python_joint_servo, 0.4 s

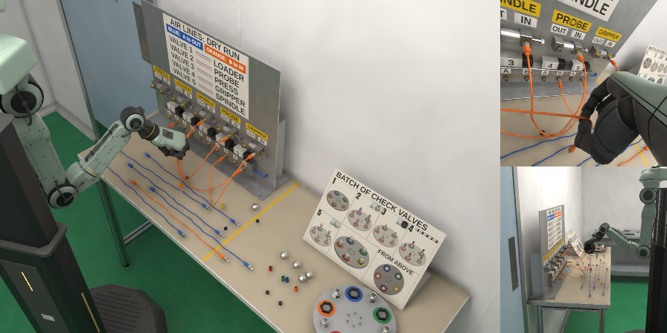R joints 39 -4 129 -13 -89 31, 407 -297 189, 13 4 -99, 31 -95 0, 0, tips 22 48 129, 27 61 130, 8 54 75, -14 52 67. Torso joints 792. Base. Camera -844 -903 1464, 69 18 -70, 25 -97 0
arm.servo_j([0.686, -0.073, 2.258, -0.231, -1.560, 0.541])
arm.gripper.move(0.000)
arm.move_thumb(0.022, 0.048, 0.129)
arm.move_index(0.027, 0.061, 0.130)
arm.move_middle(0.008, 0.054, 0.075)
arm.move_ring(-0.014, 0.052, 0.067)
torso.move(0.792)
base.move(0.000, 0.000, 0.000)

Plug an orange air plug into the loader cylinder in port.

arm.servo_j([0.701, -0.080, 2.256, -0.223, -1.551, 0.519])
arm.move_thumb(0.023, 0.056, 0.124)
arm.move_index(0.027, 0.053, 0.126)
